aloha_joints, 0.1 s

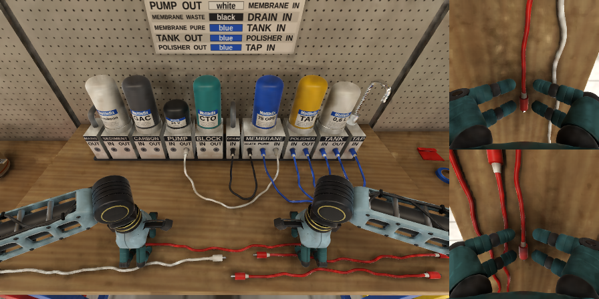R joints 52 62 -77 129 64 -85 66, 345 -202 6, 0 0 -100, 100 -2 0, 22, tips 19 -19 109, 19 19 109, -19 18 109, -19 -19 109. L joints 45 63 -69 129 63 -87 63, 344 207 6, 0 0 -100, -100 0 0, 21, tips 19 19 109, 19 -19 109, -19 -19 109, -19 19 109. Torso joints 706. Base. Head 0 45. Camera 134 0 568, 71 0 -71, 0 -100 0
[0.786, 1.092, -1.201, 2.249, 1.096, -1.516, 1.102, 0.19, 0.019, 0.019, 0.109, 0.019, -0.019, 0.109, -0.019, -0.019, 0.109, -0.019, 0.019, 0.109, 0.916, 1.089, -1.337, 2.247, 1.119, -1.479, 1.158, 0.19, 0.019, -0.019, 0.109, 0.019, 0.019, 0.109, -0.019, 0.018, 0.109, -0.019, -0.019, 0.109, 0.706, 0.000, 0.000, 0.000, -0.001, 0.785]

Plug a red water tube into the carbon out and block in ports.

[0.767, 1.082, -1.216, 2.225, 1.065, -1.491, 1.095, 0.19, 0.019, 0.019, 0.109, 0.019, -0.019, 0.109, -0.019, -0.019, 0.109, -0.019, 0.019, 0.109, 0.892, 1.078, -1.354, 2.219, 1.084, -1.449, 1.152, 0.19, 0.019, -0.019, 0.109, 0.019, 0.019, 0.109, -0.019, 0.018, 0.109, -0.019, -0.019, 0.109, 0.706, 0.000, 0.000, 0.000, 0.000, 0.782]
